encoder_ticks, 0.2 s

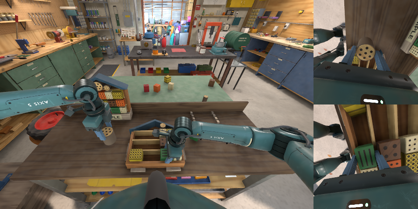R joints 61 33 -86 112 -115 75 -13, 364 -48 66, 0 22 -98, 100 2 0, 52. L joints 91 55 -96 115 -92 85 -33, 408 223 187, 0 0 -100, 100 -6 0, 55. Torso joints 468. Base. Head 0 40. Camera 114 0 586, 77 0 -64, 0 -100 0
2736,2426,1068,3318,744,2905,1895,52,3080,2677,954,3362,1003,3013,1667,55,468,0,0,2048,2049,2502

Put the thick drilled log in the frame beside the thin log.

2737,2428,1069,3320,743,2905,1896,52,3070,2558,967,3273,1005,3013,1709,46,468,0,0,2048,2049,2502
